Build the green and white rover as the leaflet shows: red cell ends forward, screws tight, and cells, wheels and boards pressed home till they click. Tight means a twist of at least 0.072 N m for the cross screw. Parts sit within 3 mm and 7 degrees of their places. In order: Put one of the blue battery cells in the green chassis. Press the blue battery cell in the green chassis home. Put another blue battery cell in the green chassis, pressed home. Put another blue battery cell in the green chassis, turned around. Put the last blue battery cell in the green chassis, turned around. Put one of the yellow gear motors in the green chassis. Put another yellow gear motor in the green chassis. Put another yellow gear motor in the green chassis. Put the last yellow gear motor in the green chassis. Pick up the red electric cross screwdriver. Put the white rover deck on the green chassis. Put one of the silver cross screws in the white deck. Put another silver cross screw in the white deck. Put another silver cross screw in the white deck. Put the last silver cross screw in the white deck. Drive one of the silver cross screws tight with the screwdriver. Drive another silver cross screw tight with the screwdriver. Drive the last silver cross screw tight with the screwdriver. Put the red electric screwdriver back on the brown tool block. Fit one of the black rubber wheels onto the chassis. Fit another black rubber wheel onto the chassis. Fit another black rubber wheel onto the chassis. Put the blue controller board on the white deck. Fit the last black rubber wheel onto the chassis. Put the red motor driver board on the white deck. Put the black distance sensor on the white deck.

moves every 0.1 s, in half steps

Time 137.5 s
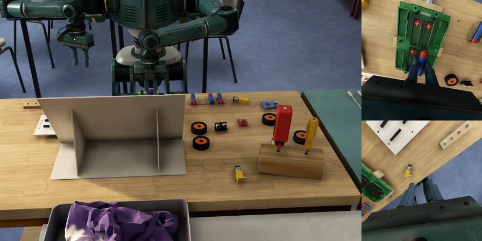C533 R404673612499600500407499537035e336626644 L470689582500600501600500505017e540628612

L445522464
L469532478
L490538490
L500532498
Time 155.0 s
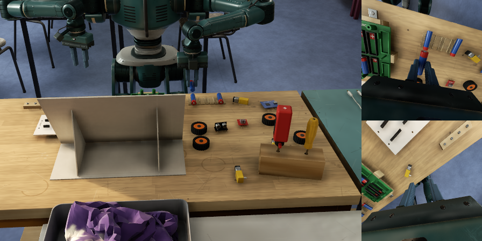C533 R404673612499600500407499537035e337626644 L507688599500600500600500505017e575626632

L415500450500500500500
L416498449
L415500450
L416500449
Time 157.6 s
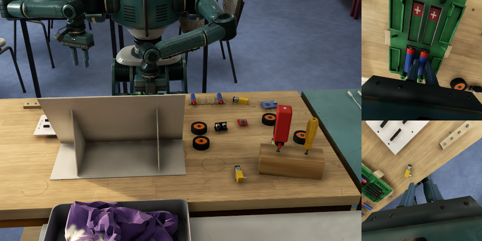C533 R404673612499600500407499537035e336626644 L472701579500600500600500505017e539634612

L502512500
L502512500
hold
L500512500
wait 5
L502510500
L502506500
L500502500
L500498500
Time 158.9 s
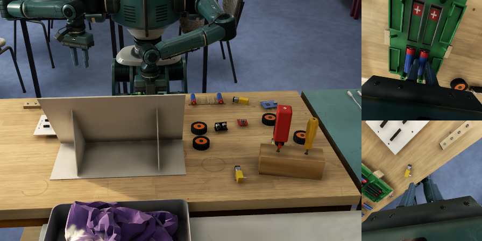C533 R404673612499600500407499537035e336626644 L472701579500600500600500505017e539634612

L500496500
L500494500
L500492500
hold
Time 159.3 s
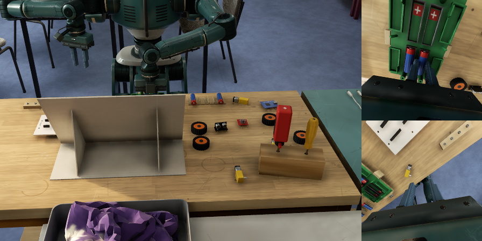C533 R404673612499600500407499537035e336626644 L472700579501600500600499505017e539634612

hold
L500496500
hold
hold
hold
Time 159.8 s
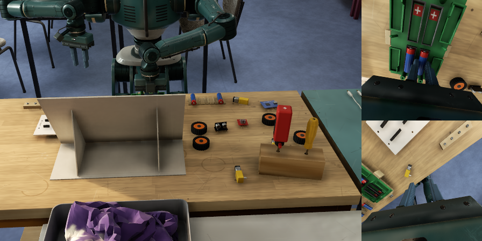C533 R404673612499600500407499537035e336626644 L472700579500600500600500505017e539634612

L500502500500500500506
hold
L500504500
L500504500500500500515
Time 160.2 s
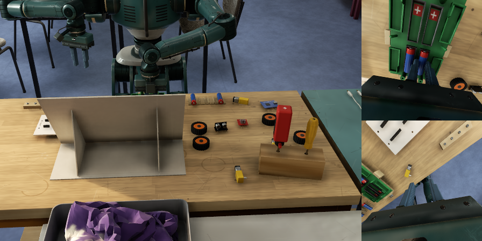C533 R404673612499600500407499537035e336626644 L472700579500600500600500505021e539634612

L500502500500500500506
hold
hold
hold
hold
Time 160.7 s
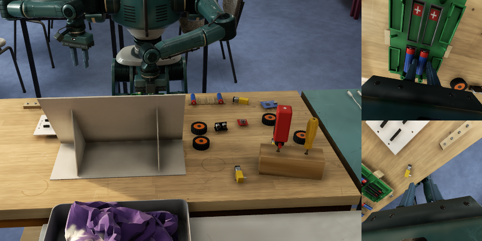C533 R404673612499600500407499537035e336626644 L472701579500600500600500505023e538634612

hold
hold
L498494500
L498486500
L500472500
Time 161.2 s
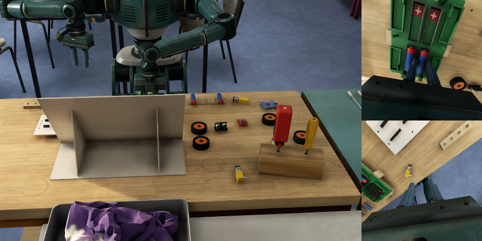C533 R404673612499600500407499537035e336626644 L471699579500600500600500505023e538633612

L504464503
L513456508
L525458519
L544472536e554476518
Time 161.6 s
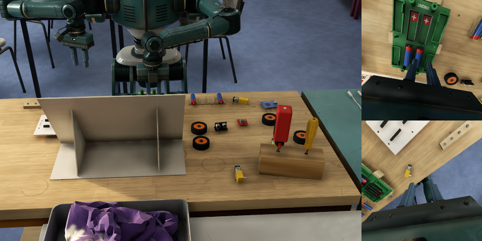C533 R404673612500600500407500537035e336626644 L475690582500600500600500505023e542629613

L562490552
L573500560
L574504562
L572504562
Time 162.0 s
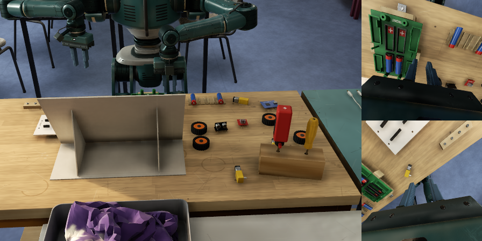C533 R404673612500600500407500537035e336626645 L490690594500600500600500505023e558627620

L572506562
L574506562
L572508562
L565522556
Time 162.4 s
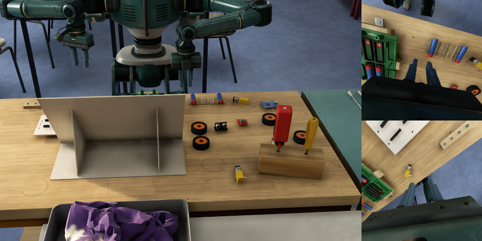C533 R404673612500600500407500537035e336626645 L505691607500600500600500505023e574628631

L553540546
L534550528
L516552511
L508546503
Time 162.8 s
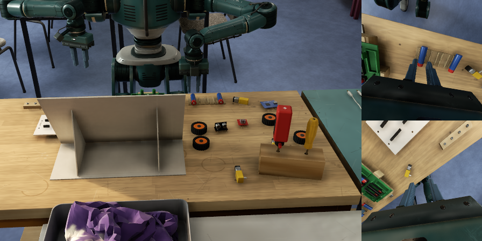C533 R404673612499600500407499538035e336626645 L511702612500600500600500505023e580632639

L504538501
L500532500
L498528500
L498520502e497504495
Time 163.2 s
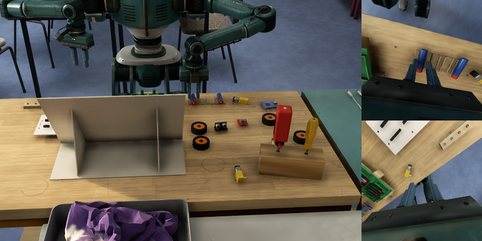C533 R404673612499600500407499537035e336626644 L511708612500600500600500505023e580635638

L500514500e497500495
L500506500
hold
hold
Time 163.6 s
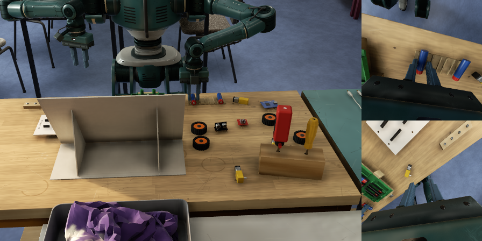C533 R404673612499600500407499537035e337627644 L511709612500600500600500505023e580635638

hold
L500502500500500500496
hold
L500500500500500500496
L500500500500500500496
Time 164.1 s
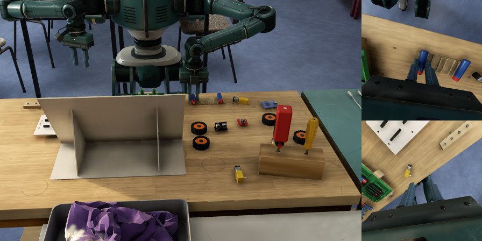C533 R404673612499600500407499537035e337627644 L511709612500600500600500505017e580636638

hold
L500500500500500500496
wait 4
L500492500
L500484500
L500470502
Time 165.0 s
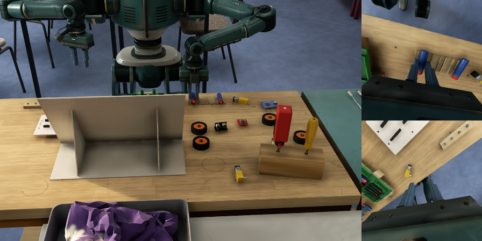C533 R404673612499600500407499537035e337627644 L511707612500600500600500505017e580635638

L500460502500498500500
L502452500500486500500
L502450500502474500500
L498448498500466500500
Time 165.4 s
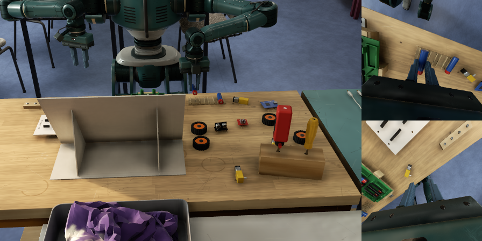C533 R404673612499600500407499537035e337627644 L512697612500600501598500517017e581631639

L492452499500464500500
L485462495500462500500
L479472492500462500500
L479482492500462500500
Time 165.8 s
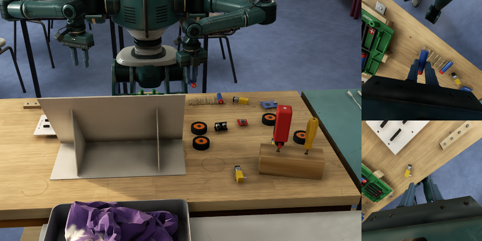C533 R404673612499600500407499537035e337627644 L508690611500600500590500544017e579628637

L483488495500462500500e488488486
L483494495500462500500
L481494495500462500500
L477496494500462500500
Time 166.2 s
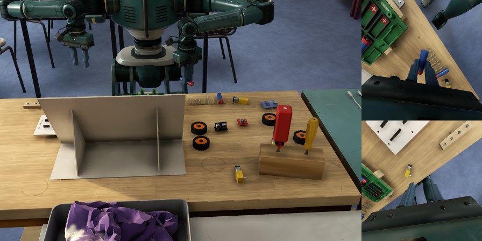C533 R404673612499600500407499537035e337627644 L505688610500600500574500567017e576626634

L477496494500462500500
L475498493500462500500
L475496492500462502500
L475496493500462502500
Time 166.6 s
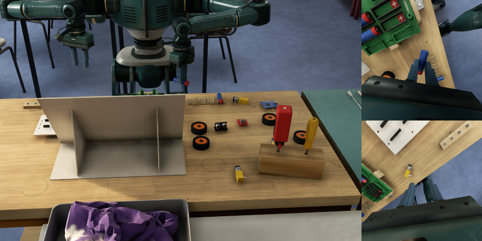C533 R404673612499600500407499537035e337627644 L499687608500600500553500585017e572626630

L475498493500464500500
L475498493500462500500
L473498493500462500500
L473498493500462500500
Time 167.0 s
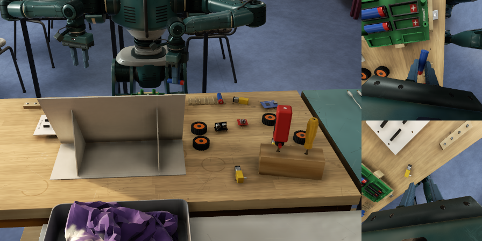C533 R404673612499600500407499537035e337627644 L494687607500600500527500596017e567626626

L473500493500462500500e475492481
L473500493500462500500
L473500493498462500500
L475500493498462500500
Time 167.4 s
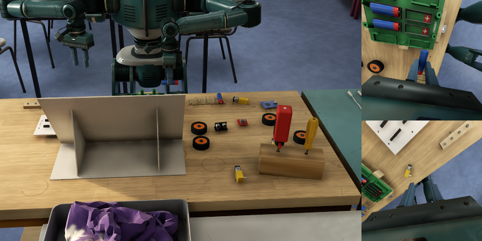C533 R404673612499600500407499537035e336626644 L488687606500600500500500600017e562625622

L479498492500464500500
L487498496500478502500
hold
hold
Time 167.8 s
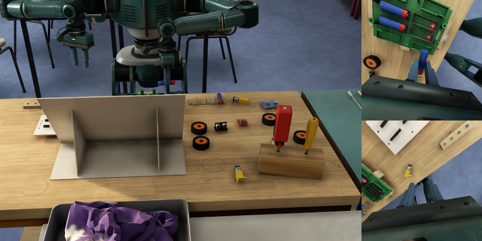C533 R404673612499600500407499537035e336626644 L486687605499600500486500599017e559625620

hold
L492500499500484498500
L485500495500468498500
L479500494500462500500
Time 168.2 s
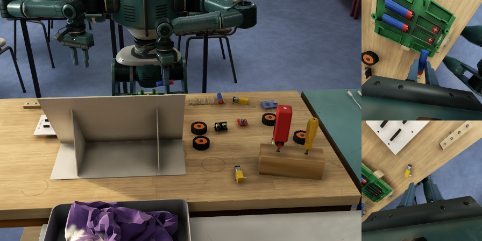C533 R404673612499600500407499537035e336626644 L484687604500600500472500596017e558625619

L479500494500462502500
L479500494500462500500
L481500493500462500500
L481500495500462500500
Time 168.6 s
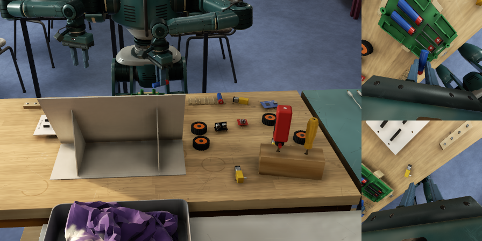C533 R404673612499600500407499537035e336626644 L480687603500600500447500585017e554626617

L481500495500462500500e481490493
L479500494500462500500e479490492
Re500498502 L479498494500462500500e479498490
L479498494500462500500e479500490
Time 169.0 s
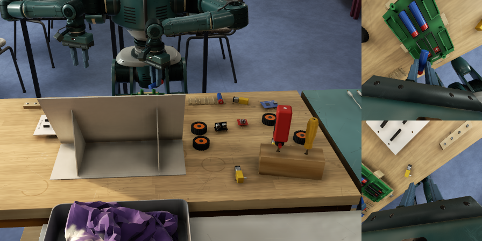C533 R404673612499600500407500538035e337627644 L475687602500600500425500567017e549625615

L481500495500462500500
L481502495500464500500
L479500494500464502500
L479500494500462502500
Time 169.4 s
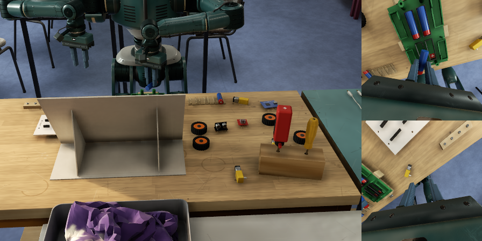C533 R404673612499600500407499537035e336626644 L471687601500600500410500544017e545625614

L479500494500462500500
L480500497500462500500
L480502497500462500500
L483504495500462500500
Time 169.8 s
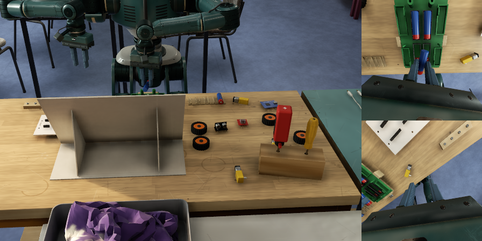C533 R404673612499600500407499537035e336626644 L467687600500600500401500517017e541625612

L483508495500464500500
L483514495500468500500
L485522495500476500500
L489532496500486500500
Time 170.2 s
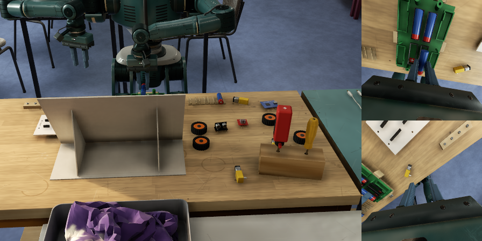C533 R404673612499600500407499537035e336626644 L464691599500600500400500496017e537627611

L496538499
L500534500
L500522500
L500512500
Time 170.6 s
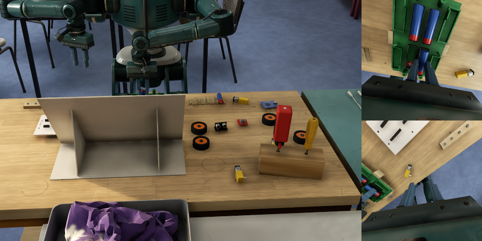C533 R404673612499600500407499537035e336626644 L463697599500600500400500495017e536630611

L500504500
hold
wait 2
L500502500500500500492
L500504500
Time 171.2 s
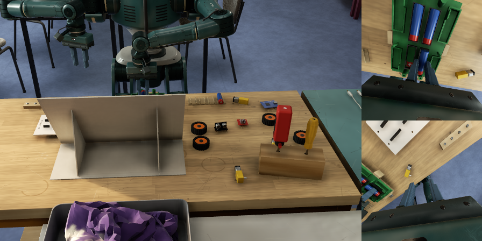C533 R404673612499600500407499537035e336626644 L463698599500600500400500495017e536630611

L500508502
L500510502
L500510502
L500510500
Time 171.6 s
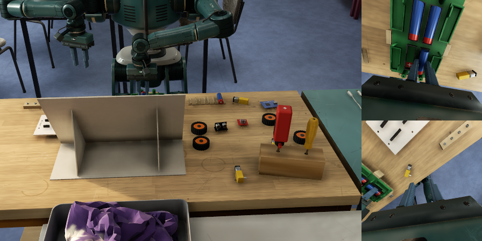C533 R404673612499600500407499537035e336626644 L463699599500600500400500495017e536631611

L500510500
L500510500
L500512500
L500514500
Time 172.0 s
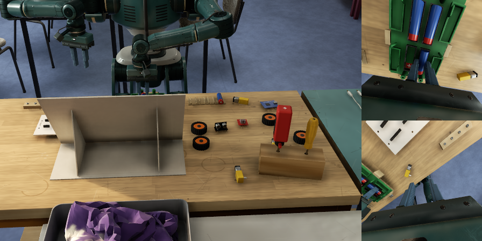C533 R404673612499600500407499537035e336626644 L463701599500600500400500495017e536632611

L500512500
L500510500
L500510500
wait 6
L500508500
L500504500
L500500498
L500498498
L500496500
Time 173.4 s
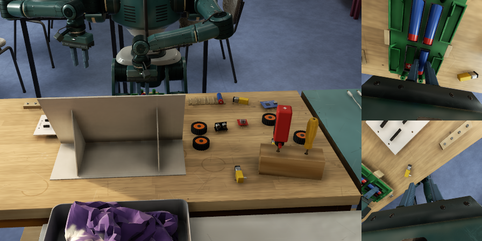C533 R404673612499600500407499537035e336626644 L463701599500600500400500495017e536632611

L500494500
L498492500
hold
L498496500498500500500
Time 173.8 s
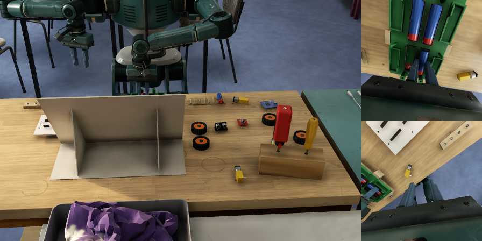C533 R404673612499600500407499537035e336626644 L463700599500600500400500495017e536632611

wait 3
L500498500500500500500
hold
hold
L500500500500500500506
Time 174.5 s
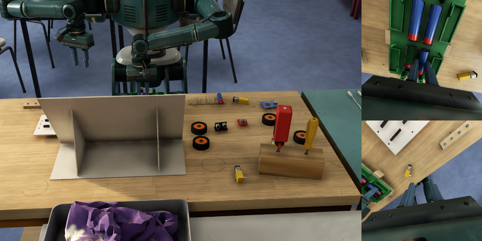C533 R404673612499600500407499537035e336626644 L463700599500600500400500495017e536632611

L500502500
L500504500
L500504500500500500514
L500502500500500500507
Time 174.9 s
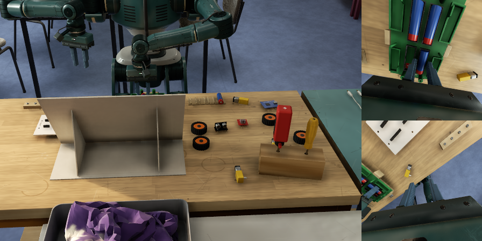C533 R404673612499600500407499537035e336626644 L463701599500600500400500495030e536632611

hold
hold
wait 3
L500492500
L500482500
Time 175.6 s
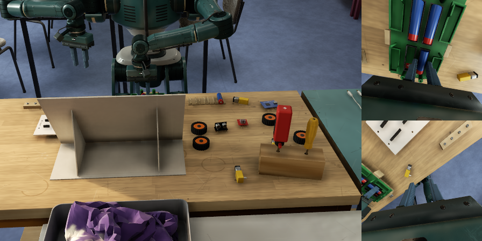C533 R404673612499600500407499537035e336626644 L463700599500600500400500495024e536632611

L500470500
L504462501
L519456505
L537456509e539468511
